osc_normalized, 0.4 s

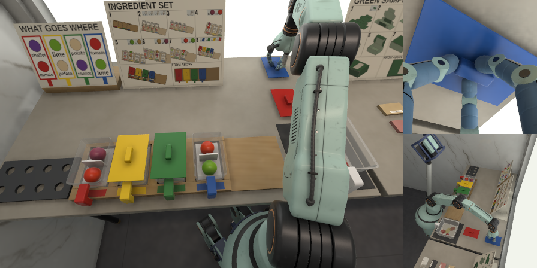R 491 -455 16, 5 -4 -100, 90 -42 6, 19, tips 0 -22 146, 14 7 147, -13 7 147. Base. Head -29 57. Camera 39 177 528, 47 -26 -84, -48 -88 0

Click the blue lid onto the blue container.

[0.005, 0.000, 0.009, 0.000, 0.000, 0.000, 0.71, 0.000, 0.082, -0.058, -0.094, -0.055, -0.107, 0.089, -0.051, -0.105, 0.000, 0.000, 0.000, 0.000, 0.000]
